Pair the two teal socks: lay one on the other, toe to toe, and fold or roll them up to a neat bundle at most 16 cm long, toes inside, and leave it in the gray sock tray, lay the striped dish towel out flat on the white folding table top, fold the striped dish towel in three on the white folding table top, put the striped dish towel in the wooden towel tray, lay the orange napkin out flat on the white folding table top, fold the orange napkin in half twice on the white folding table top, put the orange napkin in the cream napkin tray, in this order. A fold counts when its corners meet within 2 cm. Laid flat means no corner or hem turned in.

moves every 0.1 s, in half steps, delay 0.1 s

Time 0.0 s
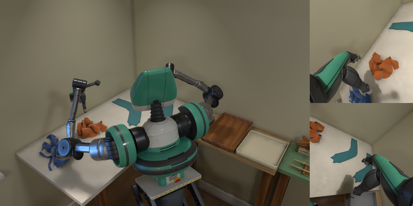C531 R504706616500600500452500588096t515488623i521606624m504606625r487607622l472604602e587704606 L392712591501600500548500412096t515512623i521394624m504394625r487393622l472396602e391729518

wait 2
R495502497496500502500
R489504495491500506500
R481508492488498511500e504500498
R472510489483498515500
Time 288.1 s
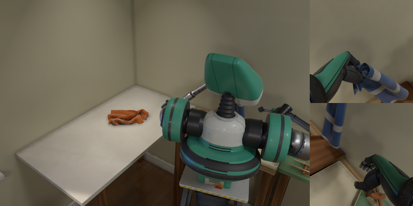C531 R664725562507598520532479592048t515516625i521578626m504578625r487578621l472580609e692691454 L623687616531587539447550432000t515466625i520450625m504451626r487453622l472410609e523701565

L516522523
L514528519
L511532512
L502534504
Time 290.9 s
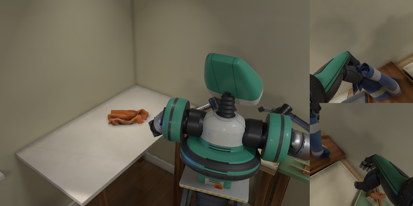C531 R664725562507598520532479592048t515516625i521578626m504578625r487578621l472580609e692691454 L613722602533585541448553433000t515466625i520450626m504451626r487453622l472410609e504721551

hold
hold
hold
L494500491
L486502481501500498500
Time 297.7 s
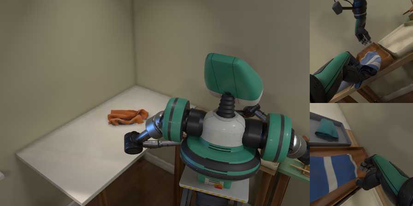C531 R624746587500600506495494600031t515524624i521570625m504570625r487571621l472573609e673715490 L585756562533585541448553433000t515466625i520450626m504451626r487453622l472410609e471724520

R454546527496486500500
R461548523496490500500
R469548518496492500500
R477542514497494501500
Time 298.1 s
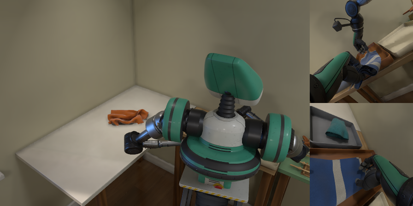C531 R614757593500600501485499599031t515524624i521570625m504570625r487571621l472573609e666718497 L585756562533585541448553433000t515466625i520450626m504451626r487453622l472410609e471724520

R485530509500496500500
R492516505
hold
R500498500500500500500
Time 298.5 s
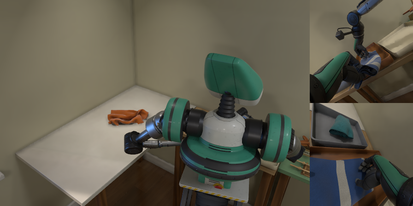C531 R611762594500600500482500598031t515524624i521570625m504570625r487571621l472573609e662720499 L585756562533585541448553433000t515466625i520450626m504451626r487453622l472410609e471724520

hold
R500500500
R500510500
R499520502
R499516502
hold
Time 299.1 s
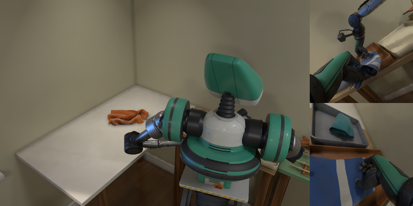C531 R611765595500600500482500598031t515524624i521570625m504570625r487571621l472573609e661721499 L585756562533585541448553433000t515466625i520450626m504451626r487453622l472410609e471724520

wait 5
Rm500500501
hold
hold
R500502500
hold
hold
R504504505t499500501 L505500503
R508504510 L510500507499500502500
R512504515m500501500 L513502513
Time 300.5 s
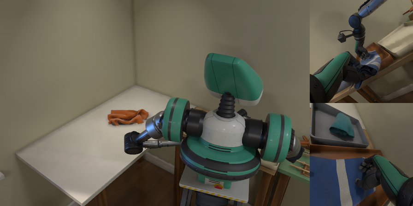C531 R611765595500600500482500598031t515523624i521570625m504569625r487571621l472573609e661721499 L585756562533585541448553433000t515466625i520450626m504451626r487453622l472410609e471725520

R514502519 L514502519
R516504523t499501499 L516500523499500502500
R518504524 L518498524497500501500
R520502525 L520500525497500501500
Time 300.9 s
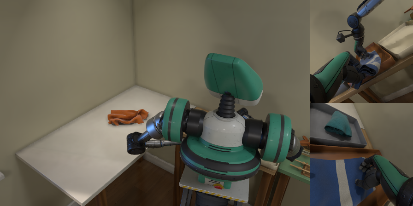C531 R614765599500600500482500598032t515523625i521570625m504570625r487571621l472573609e660720501 L588756566532586541447552433000t515466625i520450626m504451626r487453622l472410609e475727522

R520502527t499502499 L519502526498500503500e522506521
R520502527 L519502526
R520502527 L519504526497500501500
R519500526t500501500 L520504527497500501500
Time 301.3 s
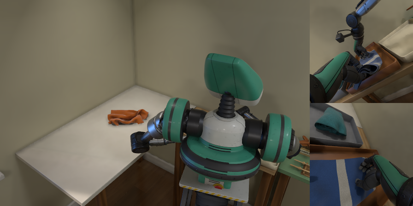C531 R618765605500600500482500598031t515524624i521570625m504570625r487571621l472573609e659718505 L593757572531587539447550432000t515466625i520450626m504451626r487453622l472410609e481729526

R519500526 L520504527
R520500525 L520504525499500502500
R520500525 L516504523
R517500521 L515502521497500501500
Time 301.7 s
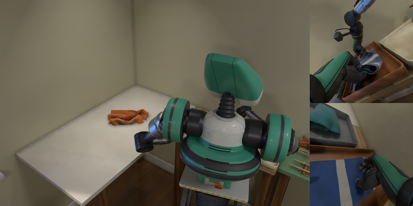C531 R623765610500600500482500598031t515524624i521570625m504570625r487571621l472573609e657716508 L597758578530588538446548431000t515466625i520450626m504451626r487453622l472410609e486730529

R514500519 L513502520
R511500517t500500501 L514504516499500502500
R508500513m499501500 L511502512
R505502508 L505502508
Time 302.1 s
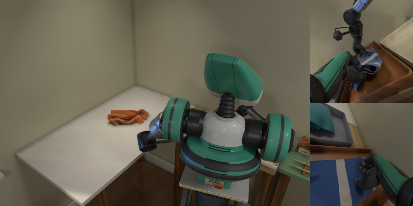C531 R625765614500600500482500598031t515524624i521570625m504570625r487571621l472573609e656714510 L600759581529588537446547430000t515466625i520450626m504451626r487453622l472410609e488730531

Rm500501500
hold
Rm501500500
R503500499t499502499 Lm500506497l500501500
R504486498 L498502499497500501500t501486495i501505498m500500498r500495500l500505501e497494505
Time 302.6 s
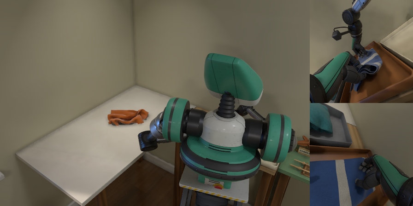C531 R626765615500600500483500598032t515523625i521570625m504571625r487571621l472573609e656714511 L600759582529588537446547430000t515466625i520450626m504451626r487453622l472410609e489731532

R504470493 L493502496496500502500t501498498i501490501m500489500r499488501l500512502
R507452485503502502500t500499500 L489498488490500508500t500507499i501485500m500486500r499481500l500515501
R511444476504504500500 L484498477481500514500t500510500i500483500m500487499l502514499
R517446466504506500500 L484494477479500515500i500489499m500490500r501491499l501509498
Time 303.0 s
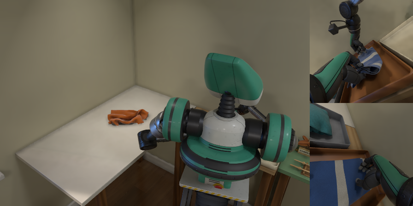C531 R627759614500600501483499599030t514525624i521570625m504571625r487571621l472573609e659713509 L599759581527590533445543428007t515465623i521443626m504442626r487442622l472421611e488729533

R519454455504510500500 L484492480480500516500t500504501i500496500r501496500
R524458449504512500500e544498457 L486494484484500514500
R523460446504514500500 L490494486486500510500
R521466442504514500500 L490492486490500508500
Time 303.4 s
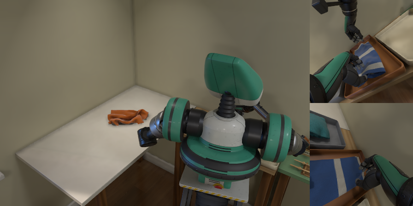C531 R631748605500600505490495599031t515524624i521570625m504571625r487571621l472573609e668713501 L595758576517597520441526424027t515474625i521432626m504432625r488433622l473430609e488727536

R518468443504516500500 L490486486493500507500
R516468442504516500500 L490474486495500504500
R515470440504516500500 L490464486496500502500
R516472439504518500500 L490458486
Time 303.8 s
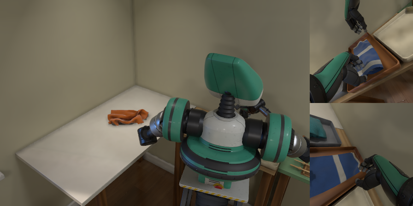C531 R635741592501600510502490600031t515524624i521570625m504571625r487571621l472573609e675713490 L593755573512598514440519422027t515474625i521433626m504432625r488433622l473430609e488726537

R515474440504518500500 L489456488e497486515
R514478445504516500500 L492456490
R514480449503514499500 L494458491
R512484460501512498500 L496466495
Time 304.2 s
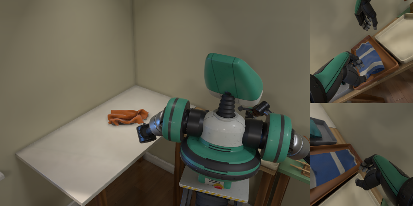C531 R639735580502599514514486598031t515524624i521570625m504571625r487571621l472573609e680712479 L591746570512598514440518422027t515474625i521433626m504432625r488433622l473430609e487724540

R507490471501508498500 L497474498
R503496485500504500500 L498486499
hold
hold
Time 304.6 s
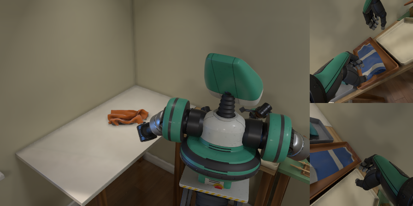C531 R640733573503599515520484597031t515524624i521570625m504571625r487571621l472573609e683711475 L590740569512598513440518422027t515474625i521433626m504432625r488433622l473430609e488723541

hold
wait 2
Rt505502500i500504501
Rt528513498i501523500m499513503r500505501l500501500
Rt547534486i503546492m499541502r499523502l498508499
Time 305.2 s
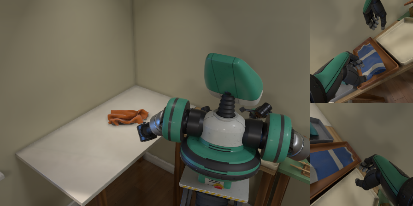C531 R640733573503599515520485597032t518525624i521572626m504571625r487571621l472573609e683711475 L590740569512598513440518422027t515474625i521433626m504432625r488433622l473430609e488723541

Rt547552469i505563475m500560493r497546496l492528493
Rt522561457i504546476m501566475r496557484l489541483
Rt496550461i503524483r496549476l492536482
Rt485530477i501507493r498528481
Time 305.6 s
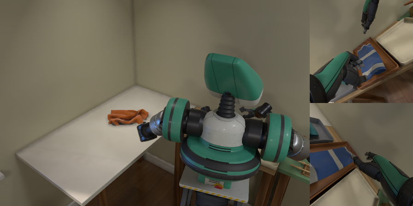C531 R640733573503599515520485597040t571583589i526636604m504641614r484624614l463607599e683711475 L590740569512598513440518422027t515474625i521433626m504432625r488433622l473430609e488723541

Rt492510492i499499501m500504496
Rt497495505i494481516m499479514r500494505l500499500
Rt495479512i490448527m499431519r502455520l502477512
Rt484465512i492421521m501401488r506411503l510439507
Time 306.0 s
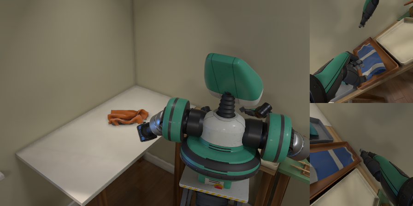C531 R640733573503599515520485597012t557595582i520620617m504625621r483629611l462613595e683711475 L590740569512598513440518422027t515474625i521433626m504432625r488433622l473430609e488723541

Rt471456502i496434509m502419458r507412464l514426479
Rt470462494m503460456r505446447l512447458
Rt480476495m501491478r502484461l508480463
Rt491490497i500497499
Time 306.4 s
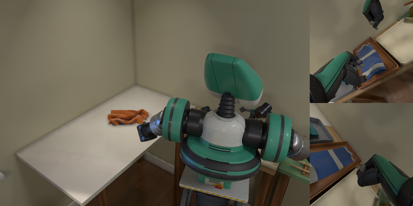C531 R640733573503599515520485597000t525549583i516555627m506544580r490541570l477539565e683711475 L590740569512598513440518422027t515474625i521433626m504432625r488433622l473430609e488723541

Rt497497499i500497499m500500495l501500495
R502500508503500499500t498497498i500497499m500499498r500500499 L493496503
R507502522506502499500i500497499m500499498e498498511 L481490511500498500500
R512508536507506497500i501496499m500500498 L468484520500494500500
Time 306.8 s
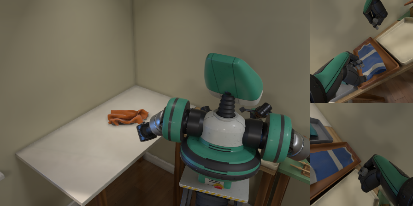C531 R641733575503599516520483596000t522545581i517552626m506543577r490540566l478539560e682711475 L589740570512598513440518422027t515474625i521433626m504432625r488433622l473430609e487723541

R512512551509508497500i501496499 L458480525499494502500
R511516557514506497500 L453478529499494502500
R508518558514506497500i500499500 L453482529500492500500
R505520555512508496500 L457486527502492501500
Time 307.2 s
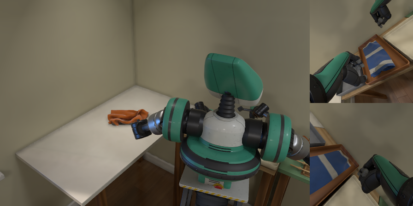C531 R644736586506597523525476594000t521544580i518548625m506543574r490540566l478539560e680713480 L580736576510599514444517419027t515474625i521433626m504432625r488433622l473430609e481718541

R498522554513510494500 L459488523502492501500
R494524553513508494500 L461492523500494500500
R491528554512508496500 L464494522500494500500
R490532556514508497500 L464494522500492500500
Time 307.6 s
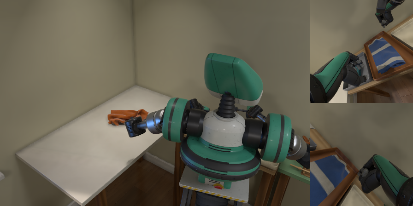C531 R643742600512594532530466589000t521544580i517547624m506543574r490540566l478539560e671719488 L570733581509598515448518416027t515474625i521433626m504432625r488433622l473430609e471711539

R488536555514508497500 L464494519500492500500e471468493
R486538551512510496500 L464494519500492500500
R483536548513510494500e459512533 L465494520500492500500
R480538549510508495500 L465494520499490502500
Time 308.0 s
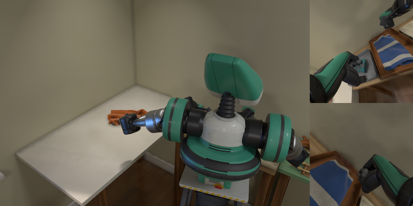C531 R641749610516591538534459584000t521544580i517547624m506543574r490540566l478539560e664722493 L563732585509598515453518413027t515474625i521433626m504432625r488433622l473430609e466706537

R478540552509508497500 L464492519500488500500
R479542544509508497500 L464494519500486500500
R486542525507506497500 L469496515500488500500
R495540508 L478498512500488500500
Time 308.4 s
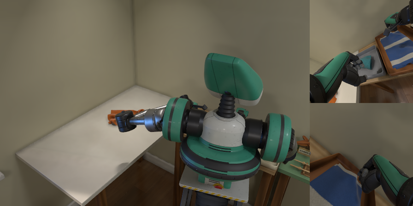C531 R637758620521588542538453580000t521544580i517547624m506543574r490540566l478539560e654724501 L555731590507599516461517409027t515474625i521433626m504432625r488433622l473430609e462701535

R497534501 L486498507500490500500
R498522499 L492498505
hold
R500502500
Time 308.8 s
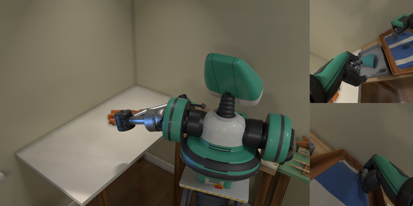C531 R636764621521588543538452579000t521544580i517547624m506543574r490540566l478539560e651726501 L553731591507598516466517408027t515474625i521433626m504432625r488433622l473430609e460699534

hold
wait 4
R501500498
R501502498
R500502500
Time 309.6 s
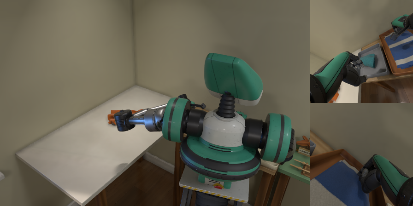C531 R636764620521588543538452579000t521544580i517547624m506543574r490540566l478539560e651726501 L553731591507599516466517408027t515474625i521433626m504432625r488433622l473430609e460699534

R500502500
R502502501
hold
R500502500
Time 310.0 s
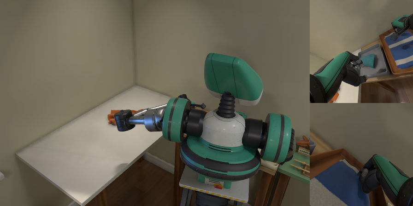C531 R636765621521588543538452579000t521544580i517547624m506543574r490540566l478539560e650726501 L553731591507599516466517408027t515474625i521433626m504432625r488433622l473430609e460699534

R500502500
R500504500
hold
hold
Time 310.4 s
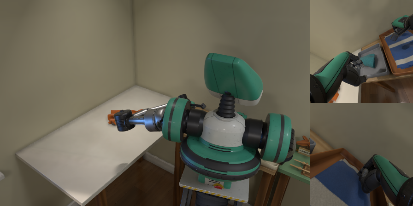C531 R636765621521588543538452579000t521544580i517547624m506543574r490540566l478539560e650726501 L553731591507598516466517408027t515474625i521433626m504432625r488433622l473430609e460699534

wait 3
R500502500
hold
Ri499502500
hold
hold
R502502501i499503501
hold
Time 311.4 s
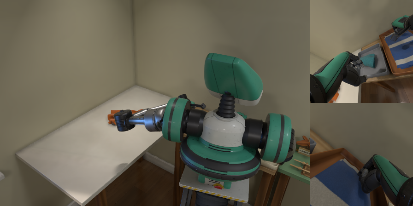C531 R636765621521588543538452579000t521544580i517547624m506543574r490540566l478539560e650726501 L553731591507598516466517408027t515474625i521433626m504432625r488433622l473430609e460699534

Ri499504501
Ri499502501 L500500500
hold
R500502500
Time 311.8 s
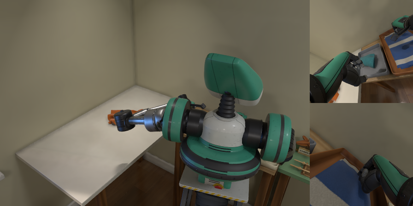C531 R636765621521588543538452579000t521544580i517549625m506543574r490540566l478539560e650726501 L552731591507598516466517408027t515474625i521433626m504432625r488433622l473430609e460699534

R501498498
R504488498501502498500
R507482497
R507482493i500499500
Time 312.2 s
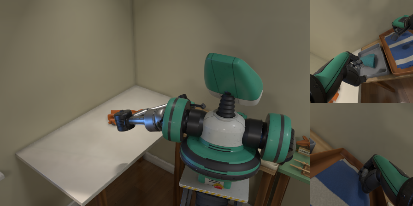C531 R637764620522587543538452579000t521544580i517550625m506543574r490540566l478539560e651726501 L553731591507599516466517408027t515474625i521433626m504432625r488433622l473430609e460699534

R511486486502500501500i500498500
R519494481
R523498479
R522500481
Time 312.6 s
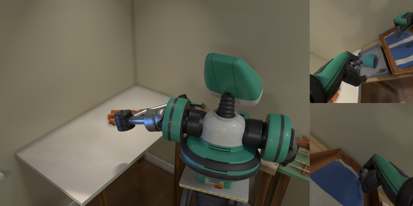C531 R640762618522587544539451578000t521544580i517548624m506543574r490540566l478539560e654727498 L552731591507598516466517408027t515474625i521433626m504432625r488433622l473430609e460699534

R518504483
R513512487
R507516493
R505516496
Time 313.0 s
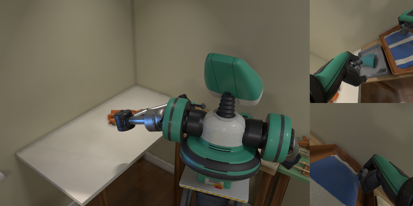C531 R643763614522587544539451578000t521544580i517548624m506543574r490540566l478539560e657727494 L553731591507599516466517408027t515474625i521433626m504432625r488433622l473430609e460699534

R501512498
hold
hold
hold
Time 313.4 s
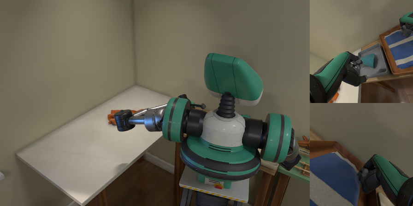C531 R644766614522587544539451578000t521544580i517548624m506543574r490540566l478539560e657728494 L553731591507599516466517408027t515474625i521433626m504432625r488433622l473430609e460699534

Ri500499500
R500500500
R500502500
hold
R500504500
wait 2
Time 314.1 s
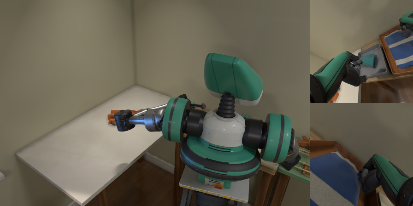C531 R644766614522587544539451578000t521544580i517548624m506543574r490540566l478539560e656728494 L552731591507598516466517408027t515474625i521433626m504432625r488433622l473430609e460699534

hold
Ri500501500
hold
Ri500501500
R500502500i500502501
Ri500501500
Ri499502501
hold
Ri499503501
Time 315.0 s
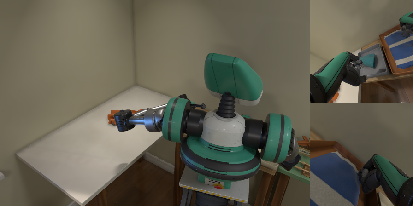C531 R644766614522587544539451578000t521544580i517547624m506543574r490540566l478539560e656728494 L552731591507598516466517408027t515474625i521433626m504432625r488433622l473430609e460699534

hold
R500496500
R499484502i500501500
R494474506
R487470508497498501500i500499500
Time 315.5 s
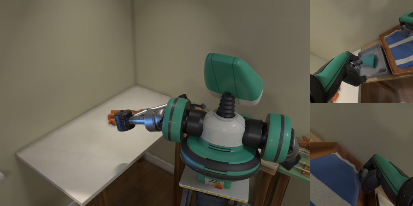C531 R644764614522587544539451578000t521544580i517549625m506543574r490540566l478539560e657728494 L553731591507599516466517408027t515474625i521433626m504432625r488433622l473430609e460699534

R481476511i500498500
R476488515
R469498518i500499500 L500500500500498500500
R463500521
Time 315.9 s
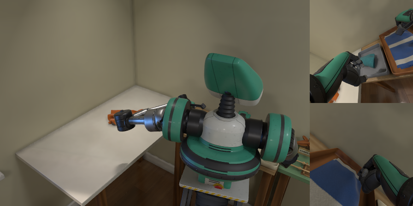C531 R638760617521588543538452579000t521544580i517546624m506543574r490540566l478539560e653727498 L552731591506599516467517407027t515474625i521433626m504432625r488433622l473430609e460699534

R460500522
R459498523
R460498522
R464500519e475492524
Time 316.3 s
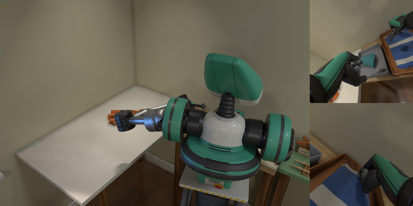C531 R630760622521588543538452579000t521544580i517548625m506543574r490540566l478539560e648727502 L553731591506599516467517407027t515474625i521433626m504432625r488433622l473430609e460699534

R471508515
R480516513
R486524507
R490520505
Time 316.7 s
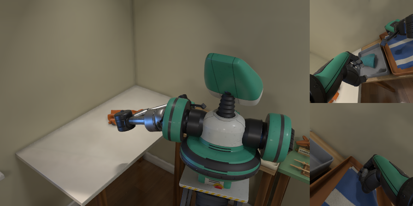C531 R625763625521588543538452579000t521544580i517548625m506543574r490540566l478539560e642725507 L553731591506599516467517407027t515474625i521433626m504432625r488433622l473430609e460699534

R494516501
R497506501
hold
hold
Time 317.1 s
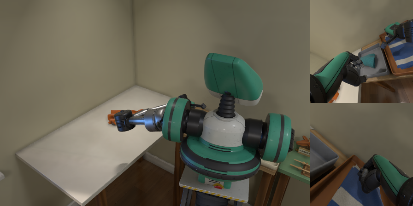C531 R624766625521588543538452579000t521544580i517548625m506543574r490540566l478539560e640726507 L553731591506599516467517407027t515474625i521433626m504432625r488433622l473430609e460699534

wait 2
R500502500
hold
R500502500
R501502498
R501504498
hold
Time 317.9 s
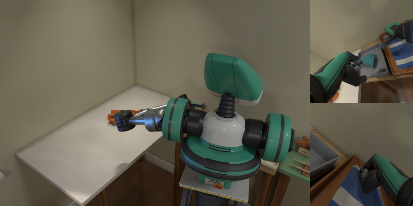C531 R624766625521588543538452579000t521544580i517548625m506543574r490540566l478539560e640726507 L552731591506598516467517407027t515474625i521433626m504432625r488433622l473430609e460699534

R502502501
Ri500499500
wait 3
R500504500
hold
hold
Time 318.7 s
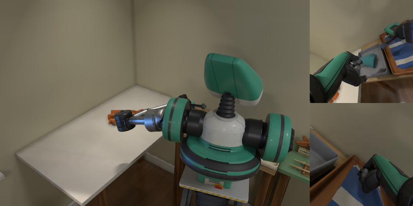C531 R624766625521588543538452579000t521544580i517547624m506543574r490540566l478539560e640726507 L552731591506598516467517407027t515474625i521433626m504432625r488433622l473430609e460699534

hold
R498460496496500502500i500501500
R495418490493500503500
R490402482488490504500
R485408471481478507500i500502501e546480499
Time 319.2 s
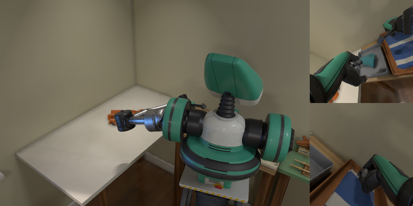C531 R622753623518590539537457582000t521544580i518545624m506543574r490540566l478539560e644725507 L552731591506599516467517407027t515474625i521433626m504432625r488433622l473430609e460699534

R483414460480472509500i500502501
R483426456481474507500
R486454470488482504500
hold
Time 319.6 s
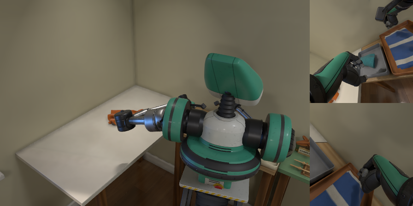C531 R619739615509595531524468591000t521544580i518547624m506543574r490540566l478539560e651722506 L553731591506598516467517407027t515474625i521433626m504432625r488433622l473430609e460699534

hold
hold
Ri499501500
R501498498t499501507i499509503m500500504
Rt498494527i499524505m499502520
